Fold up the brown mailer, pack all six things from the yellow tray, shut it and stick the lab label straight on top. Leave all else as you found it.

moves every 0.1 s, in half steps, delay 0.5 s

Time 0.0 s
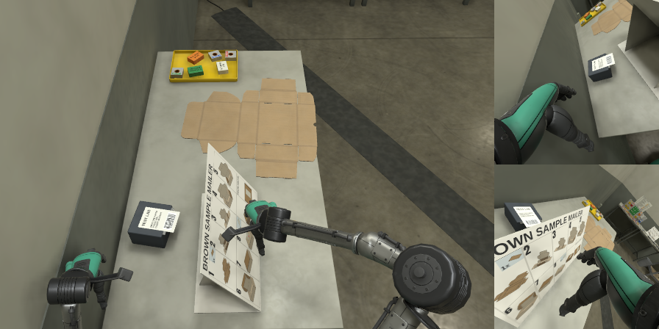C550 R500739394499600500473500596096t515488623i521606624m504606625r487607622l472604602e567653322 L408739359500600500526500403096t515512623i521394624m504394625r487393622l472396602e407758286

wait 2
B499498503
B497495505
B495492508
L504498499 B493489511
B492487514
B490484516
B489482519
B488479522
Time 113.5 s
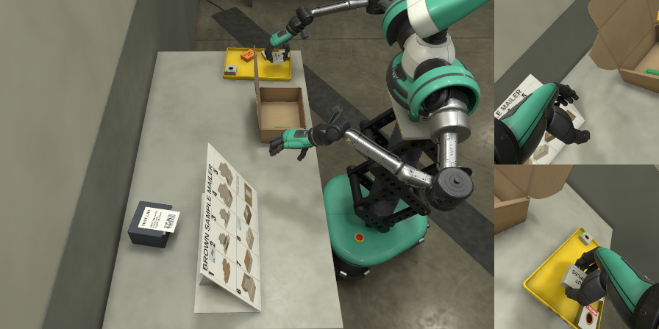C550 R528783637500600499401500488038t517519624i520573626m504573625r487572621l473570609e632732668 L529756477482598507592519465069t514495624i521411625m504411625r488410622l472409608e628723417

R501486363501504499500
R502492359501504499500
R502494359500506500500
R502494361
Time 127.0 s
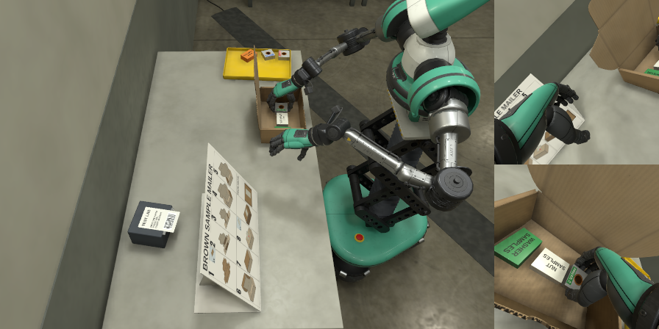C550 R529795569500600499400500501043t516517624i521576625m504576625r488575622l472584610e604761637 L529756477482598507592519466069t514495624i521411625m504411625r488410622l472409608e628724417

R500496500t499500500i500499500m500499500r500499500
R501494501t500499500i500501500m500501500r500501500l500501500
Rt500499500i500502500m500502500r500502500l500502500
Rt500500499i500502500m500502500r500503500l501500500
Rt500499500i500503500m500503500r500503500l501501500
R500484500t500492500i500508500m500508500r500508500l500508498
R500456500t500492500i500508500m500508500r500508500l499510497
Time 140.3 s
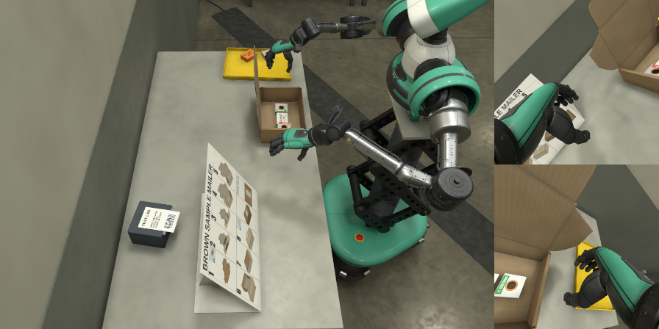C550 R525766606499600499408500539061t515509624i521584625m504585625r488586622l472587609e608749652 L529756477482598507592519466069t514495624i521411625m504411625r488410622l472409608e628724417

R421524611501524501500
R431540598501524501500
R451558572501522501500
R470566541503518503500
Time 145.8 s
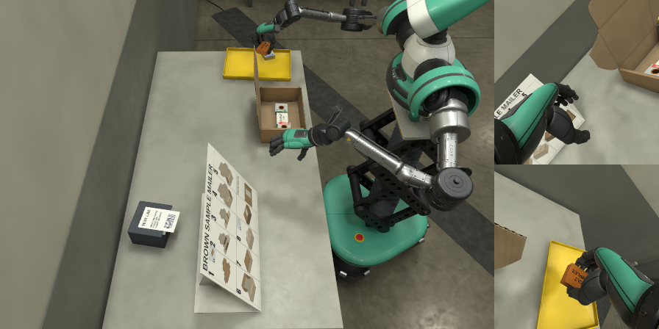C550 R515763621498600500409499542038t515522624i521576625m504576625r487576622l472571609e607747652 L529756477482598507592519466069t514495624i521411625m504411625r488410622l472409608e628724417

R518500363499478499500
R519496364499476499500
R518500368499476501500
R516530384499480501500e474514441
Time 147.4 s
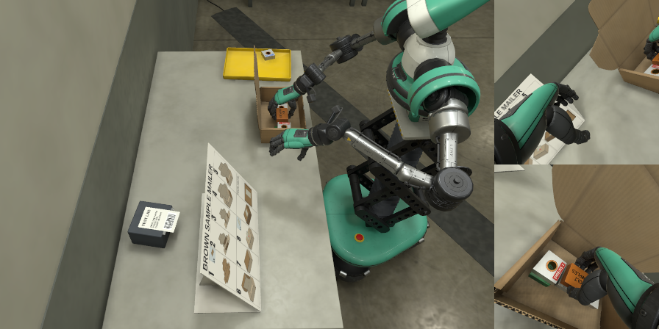C550 R529789552500600499400500501038t514522624i521576625m504576625r487577622l472571609e595762625 L529756477482598507592519466069t514495624i521411625m504411625r488410622l472409608e628724417

R501508499t500512498i500494499m500496499r500498500
Rt500499500i500501500m500501500r500501500
Rt500499500m500501500l500502500
Rt500499500i500502500m500502500r500502500l500503500
R501498501t500499500i500502500m500502500r500502500l500504500
R501474501t500494499i500505500m500505500r500506500l500507500
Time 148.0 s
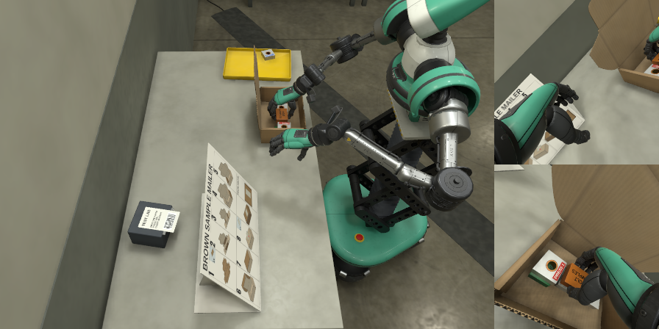C550 R529790552500600499400500501039t514522624i521576625m504576625r487577622l472572609e596762624 L529756477482598507592519466069t514495624i521411625m504411625r488410622l472409608e628724417

R500442503t501489500i500508500m500508500r500509500l499515500e480480500
R500406508t501492500i500506500m500506500r500506500l500510500e470468502
R499390524500498500500i500502500m500502500r500501500
R497408562500494500500i500498500m500498500r500497500
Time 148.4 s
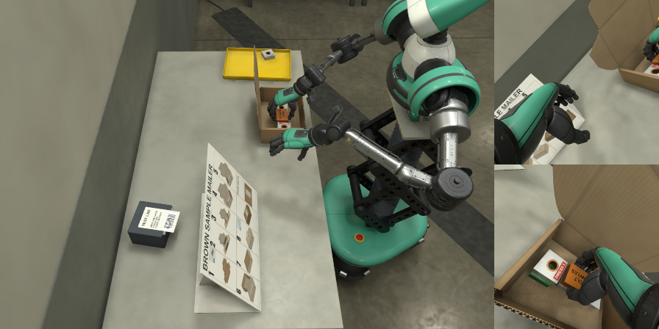C550 R529790552499600500400499501044t514519624i521578625m504579626r487579622l472573609e596762624 L529756477482598507592519466069t514495624i521411625m504411625r488410622l472409608e628724417

R495440599499490499500t500497500i500501500m500501500r500501500l501503500
R493474629500490497500t500496500i500502500l501501500
R494492640501490499500t500497500l501501500
R494500640500488500500l500501500
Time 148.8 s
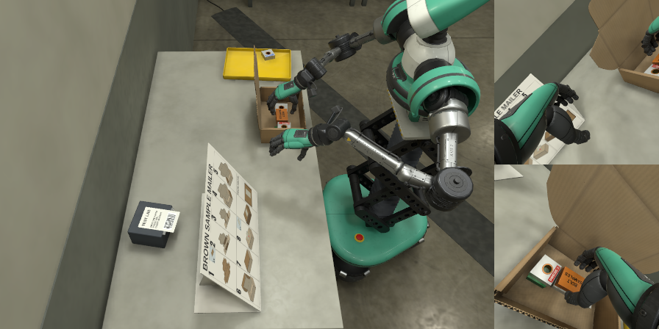C550 R529777553499600499400499501061t515510624i521586625m504586626r487587622l471586609e591757625 L529756477482598507592519466069t514495624i521411625m504411625r488410622l472409608e628724417

R495500636500488500500
R496502637500488500500l500501500e581448586
R496502640500490500500
R492504641500490500500
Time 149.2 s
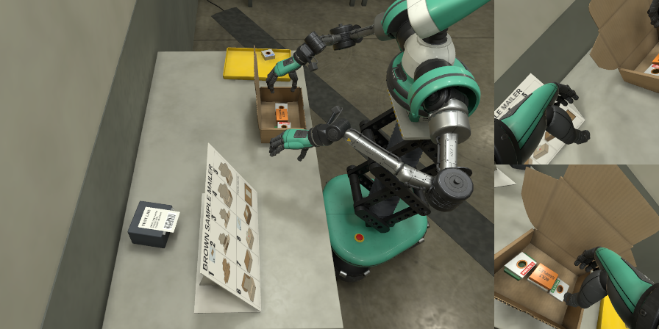C550 R528766573500600499400500495064t515507624i521586625m504587626r487587622l473588609e599752642 L529756477482598507592519466069t514495624i521411625m504411625r488410622l472409608e628724417

R488506637500490500500
R485510634500488500500
R482512634500488500500
R481512639500490500500
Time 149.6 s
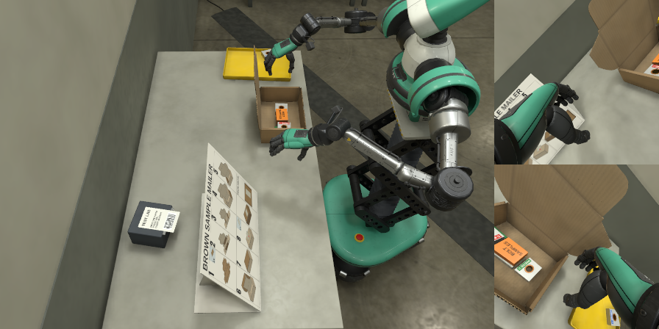C550 R527767601500600499401500486065t515507624i521587625m504587626r487588622l472590609e616743659 L529756477482598507592519466069t514495624i521411625m504411625r488410622l472409608e628724417

R479514640500490500500
R481532627503488500500
R482550603501488501500
R488566564501490499500
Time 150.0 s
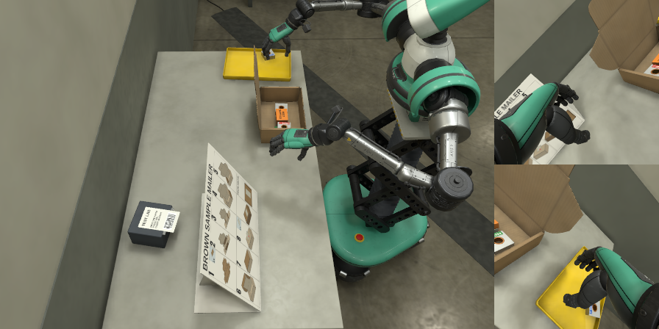C550 R525768628500600499402500478065t515506624i521587625m504587626r487588622l472590609e627732667 L529756477482598507592519466069t514495624i521411625m504411625r488410622l472409608e628724417

R492564528501492499500
R497542506
R500516500
R501502499501500501500
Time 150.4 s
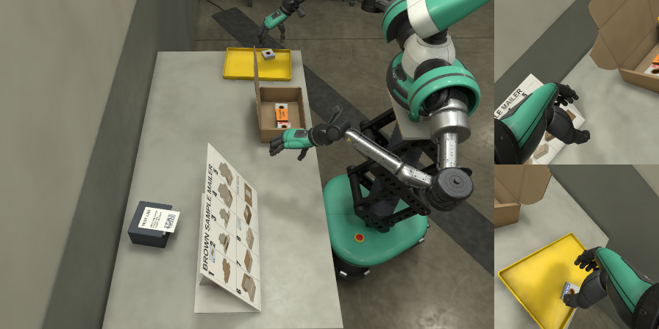C550 R521773655500600499404500471065t515506624i521587625m504587626r487588622l472590609e627733667 L529756477482598507592519466069t514495624i521411625m504411625r488410622l472409608e628724417

hold
hold
R500524500
R500550500t500503500i500497500m500497500r500497500l500498500
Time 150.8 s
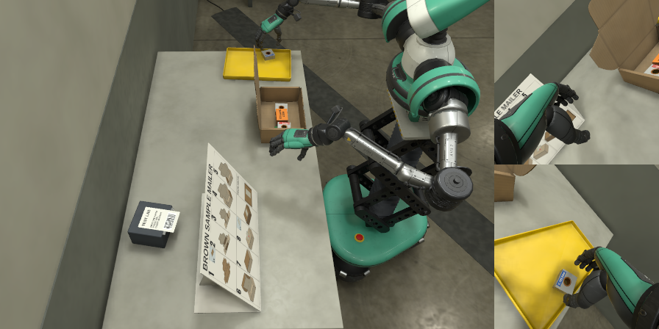C550 R520783661501600499406500466065t515506624i521587625m504587626r487588622l472590609e625737665 L529756477482598507592519466069t514495624i521411625m504411625r488410622l472409608e628724417

R500560500t500506500i500495500m500495500r500495500l500496500
R500550500i500495500m500495500r500495500l500496500
R500528500t500505500i500495500m500495500r500495500l500496500
Rt500504500i500495500m500495500r500495500l500495500
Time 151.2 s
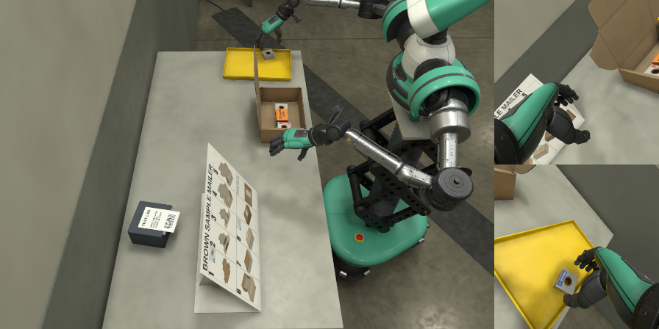C550 R520784661500600499406500466065t515506624i521587625m504587626r487588622l472590609e625737665 L529756477482598507592519466069t514495624i521411625m504411625r488410622l472409608e628724417

Rt500504500i500495500m500495500r500495500l500496500
Rt500504500i500495500m500495500r500495500l500496500
R500500500t500499500i500495500m500494500r500495500l500496500
Rt500509499m500498499r500495500l500494500
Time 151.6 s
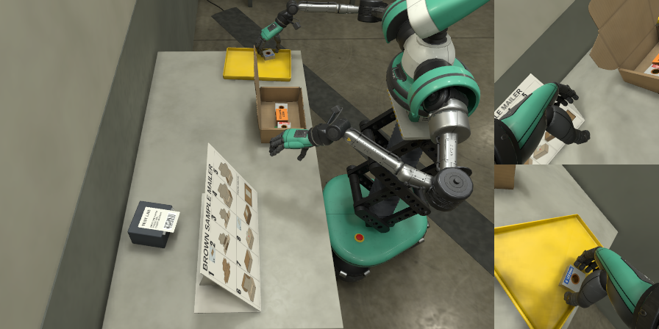C550 R520794661500600499406500466055t515512624i521582625m504582626r487583622l473585609e625741663 L529756477482598507592519466069t514495624i521411625m504411625r488410622l472409608e628724417

Rt502527495i499489498m500495498r500497499
Rt503543486i499481495m500491497r501495499
Rt503545484i499478494m500489497r501494499
Rt503545483i500474493m501486496l500499500
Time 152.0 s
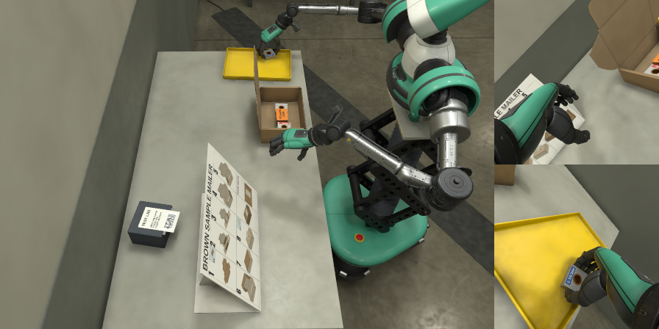C550 R520795661500600499406500466047t515514624i521577626m504577626r487577622l473579609e625741663 L529756477482598507592519466069t514495624i521411625m504411625r488410622l472409608e628724417

Rt503544484l500497500
R500496500
R501484499t502544483
R501468499
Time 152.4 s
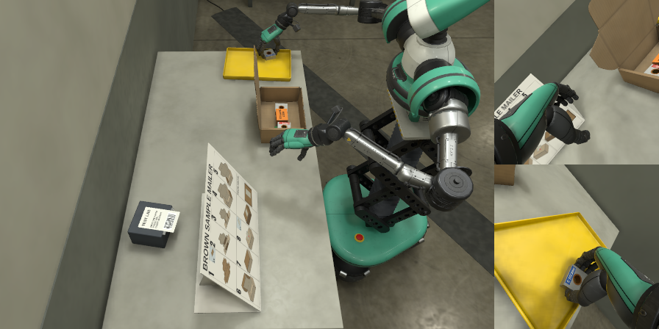C550 R520795661500600499406500466044t516517624i521576625m504576625r487576622l473574609e625742663 L529756477482598507592519466069t514495624i521411625m504411625r488410622l472409608e628724417

R500446500
R500436500
R500452500
hold
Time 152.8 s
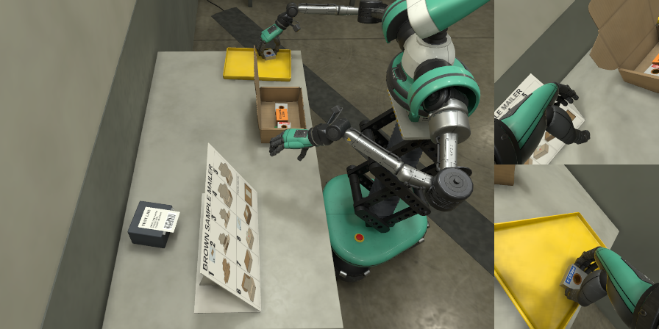C550 R520794661500600499406500466043t516517624i522576626m504576625r488576622l472571609e625741663 L529756477482598507592519466069t514495624i521411625m504411625r488410622l472409608e628724417

hold
R500498500
hold
R501478496500502500500
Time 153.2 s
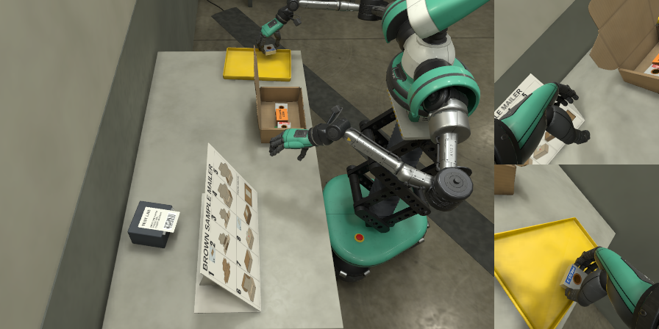C550 R520784661500600499406500466043t516518624i522576626m504576625r488576622l472571609e625737665 L529756477482598507592519466069t514495624i521411625m504411625r488410622l472409608e628724417

R499448490500506500500
R501422465500510500500
R510420428500514500500
R517438392500514500500
R519466375500514500500
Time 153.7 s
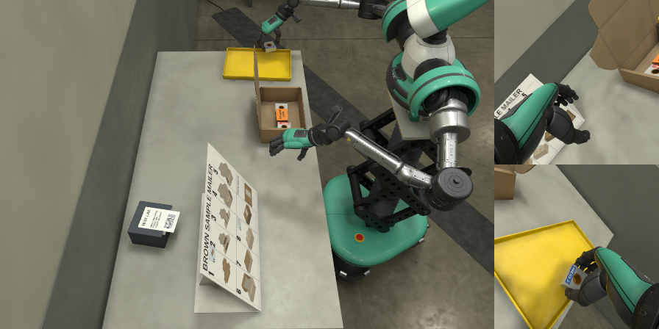C550 R520783661500600499406500466043t516518624i522576626m504576625r488576622l472571609e625737665 L529756477482598507592519466069t514495624i521411625m504411625r488410622l472409608e628724417

R518488368500512500500
R515494366499512499500
R512494363497512500500
R514492361497514500500
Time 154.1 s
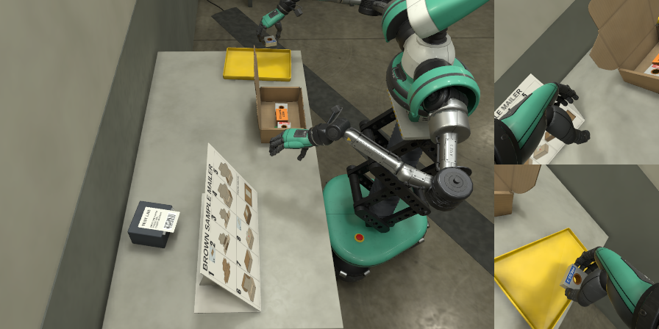C550 R520769651500600499403500474043t516518624i522576626m504576625r488576622l472571609e626732667 L529756477482598507592519466069t514495624i521411625m504411625r488410622l472409608e628724417

R516494361500514500500
R519496361500512500500
R518496363500512500500
R515496363500512500500t501544483
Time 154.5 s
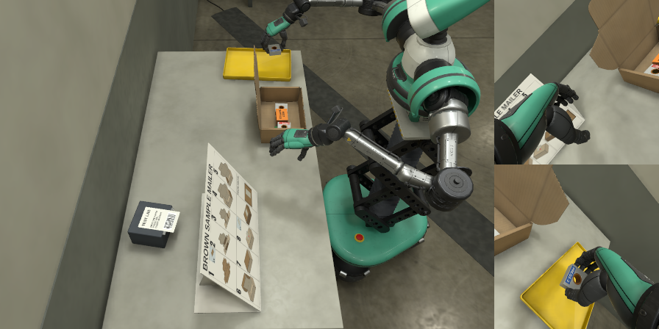C550 R524766621500600499401500483043t516518624i522576626m505576625r488576622l472571609e621737664 L529756477482598507592519466069t514495624i521411625m504411625r488410622l472409608e628724417

R512510371500512500500
R511540387500510500500
R508574421e486534452
R507598462499504499500e514530483
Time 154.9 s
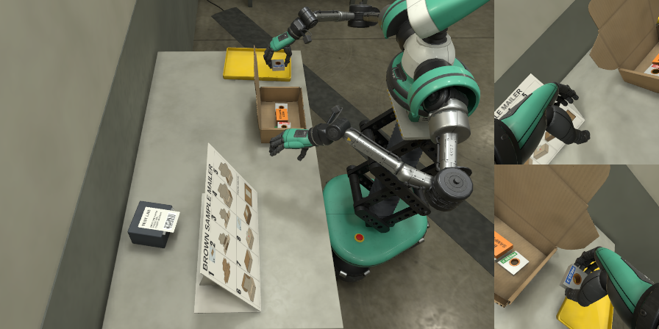C550 R527766594500600499400500493043t516518624i522576626m505576625r488576622l472571609e608747653 L529756477482598507592519466069t514495624i521411625m504411625r488410622l472409608e628724417

R504598493e528524503
R503580503e528520506
R501548501e517510503
R500522500
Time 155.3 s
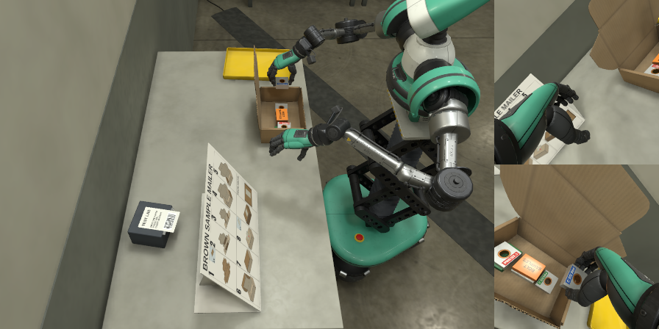C550 R529771573500600499400500500043t516518624i522576626m505576625r488576622l472571609e598755638 L529756477482598507592519466069t514495624i521411625m504411625r488410622l472409608e628724417

hold
hold
hold
hold
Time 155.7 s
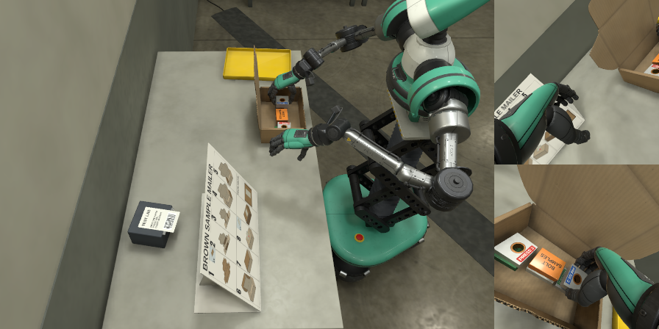C550 R530788570500600499400500501043t516518624i522576626m505576625r488576622l472571609e603759638 L529756477482598507592519466069t514495624i521411625m504411625r488410622l472409608e628724417

hold
R500502500501500501500t500524495i499487498m500493499r500496499
R499504499t501500500i500499500m500499500r500499500
Rt500499500i500501500m500501500r500501500l500501500
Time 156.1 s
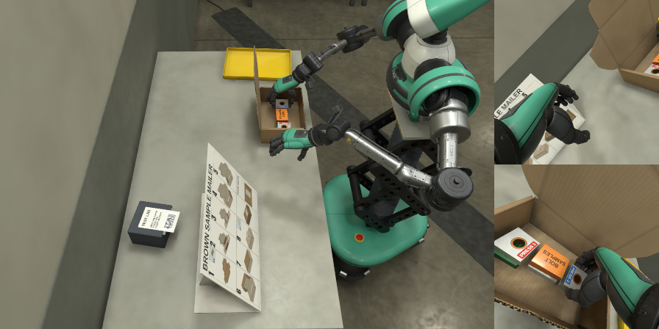C550 R530790570500600499400500501043t516518624i522576626m505576625r488576622l472571609e603759639 L529756477482598507592519466069t514495624i521411625m504411625r488410622l472409608e628724417

Rt500499500i500502500m500502500r500502500l500502500
Rt500499500i500502500m500502500r500503500l500503500
R500496500t500499500i500503500m500503500r500503500l500504500
R501468499t500492500i500507500m500508500r500508500l500512500
R500436497i500508500m500508500r500508500l500513500
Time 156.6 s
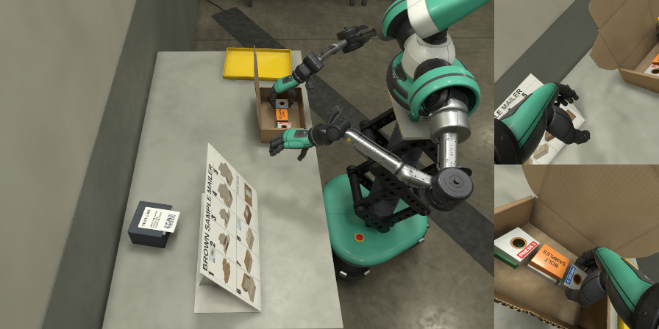C550 R529790570499600499400499501046t516515625i521577626m504577626r487576622l472571609e603759638 L529756477482598507592519466069t514495624i521411625m504411625r488410622l472409608e628724417

R499412496t500495500i500504500m500505500r500504500
R497404497m500500499
R499412499t500501500m500499500l500501500
R499432501
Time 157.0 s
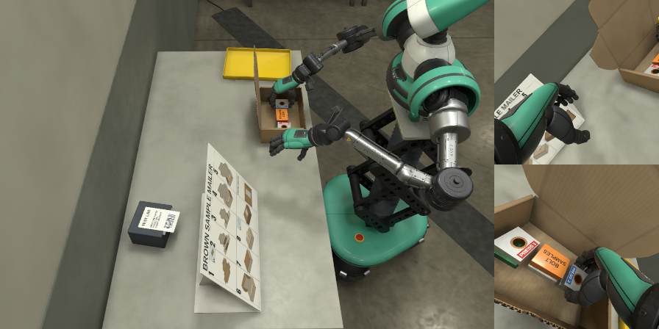C550 R529790570500600499400500501052t516513625i521580626m504580626r487580622l472576609e603759638 L529756477482598507592519466069t514495624i521411625m504411625r488410622l472409608e628724417

R501462501
hold
hold
hold
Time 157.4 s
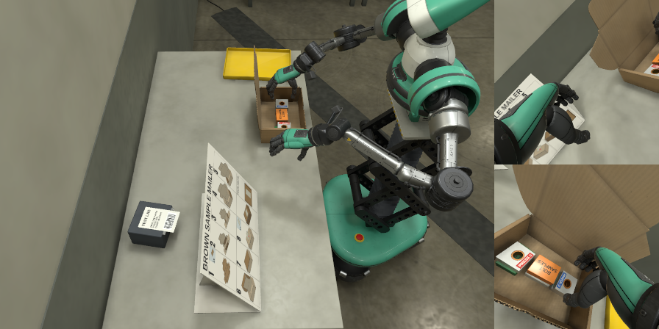C550 R529771569499600499400499501063t515507625i522586626m504586625r487586622l472588609e597755636 L529756477482598507592519466069t514495624i521411625m504411625r488410622l472409608e628724417

B497498500
B490491499
B480482499
B472474499
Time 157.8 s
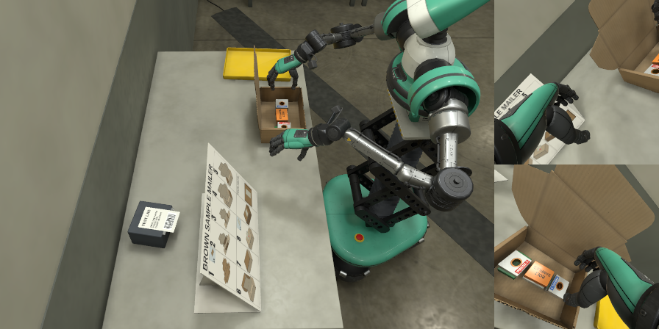C550 R529766569500600499400500501063t515508625i521586626m504586626r487586622l472588609e595754636 L529756477482598507592519466069t514495624i521411625m504411625r488410622l472409608e628724417

B468471498
B470473498
B476479499
R493502493 B486487500
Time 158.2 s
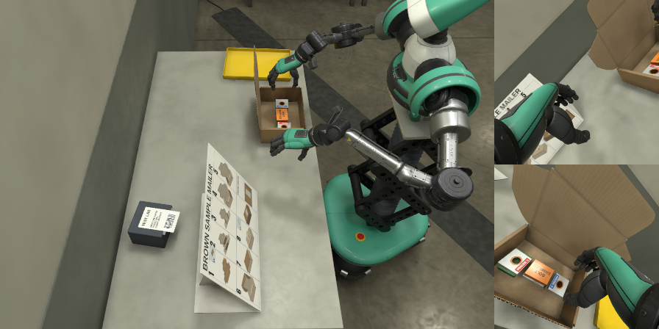C550 R532766572500600500400500501063t515508625i522586626m504586626r487586622l472588609e599754639 L531757479483598507592519466069t514495624i521411625m504411625r488410622l472409608e631724420

hold
hold
hold
hold
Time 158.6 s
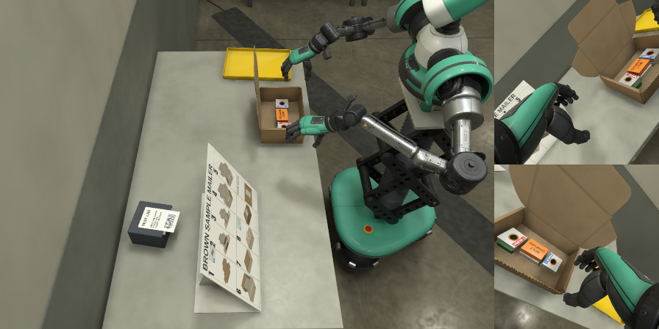C550 R546766585499600499400499501063t515508625i521586626m504586626r487586622l472588609e611754650 L546755493482598507592519465069t514495624i521411625m504411625r488410622l472409608e642724431

hold
hold
hold
hold
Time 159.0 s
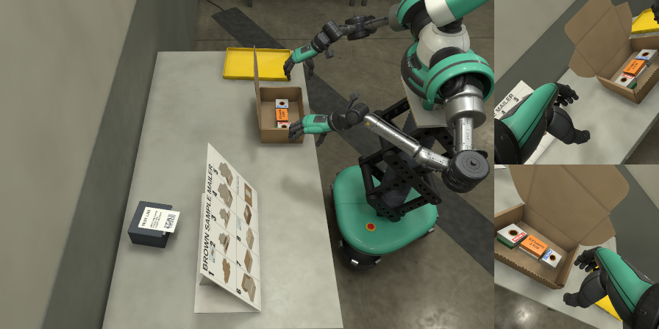C550 R545766585500600499400500501063t515508625i522586626m504586626r487586622l472588609e612754651 L544756492483598507592519466069t514495624i521411625m504411625r488410622l472409608e644724432

R499502533501500504500t500503500i500498500m500496500r500497500l500497500
R497504571500502508500t500508500i500492500m500491500r500491500l500492500
R498506607500504514500t499511500i500489500m500488500r500488500l500489500
R498508622499504516500t499511500i500489500m500488500r500488499l500490500
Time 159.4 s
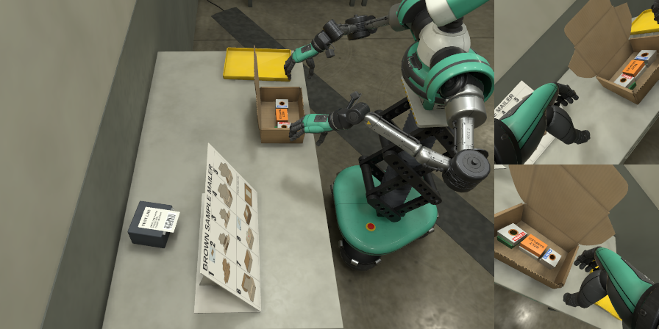C550 R546766585500600499400500501063t515508625i521586626m504586626r487586622l472588609e612754651 L545756493482598507592519465069t514495624i521411625m504411625r488410622l472409608e644724432

R498508630500502517500t500509500i500494500m500494500r500494499l500497500
R498508630500502517500t500503500i500494500m500496500r500496500l500496500e602436590
R498510633500504517500i500498500m500499500e604414583
R498518630500504517500t500505499i499495499m500497499r500499500e594396567
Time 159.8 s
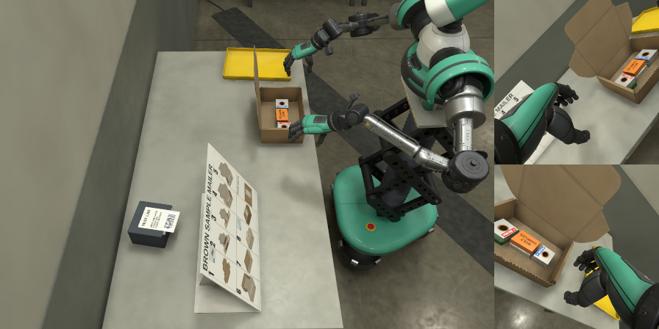C550 R545767600493600500400493503044t515517625i521577626m504575626r487575622l472578610e620752660 L545756493482598507592519465069t514495624i521411625m504411625r488410622l472409608e644724432

R496544612501504516500t500502500i500499500m499500500e577406548
R498572588501502513500
R499594550i500501500m500501500
R499600518t500503500i500496500m500497500r500497500l500497500
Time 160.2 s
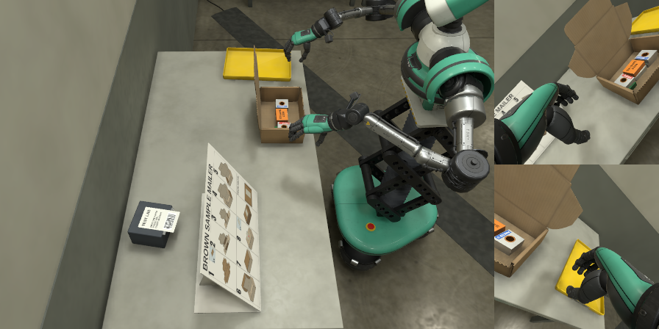C550 R544769623483599500402483504033t515522625i521570626m504570626r487570622l472573610e640741678 L545756493482598507592519465069t514495624i521411625m504411625r488410622l472409608e644724432

R499586499t500509500i500494500m500491500r500492500l500492500
R500562497t500506500m500495500r500495500l500495500
R501532499t500505500i500494500m500494500r500495500l501494500
R501512499t500505500i500494500m500494500r500495500l501494500
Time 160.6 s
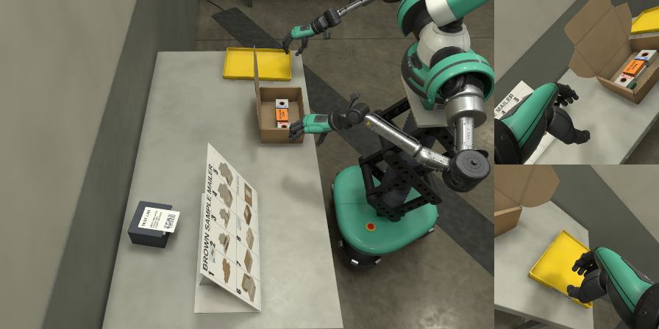C550 R543784641475597501403475506030t515524625i521569626m504569625r487570621l472572610e651727684 L545756493482598507592519465069t514495624i521411625m504411625r488410622l472409608e644723432

Rt500505500i500494500l500494500
Rt500505500i500494500m500494500r500495500l500494499
Rt500505500i500494500m500494500r500495500l500494500
Rt500505500i500493500m500494500r500495500l500494500
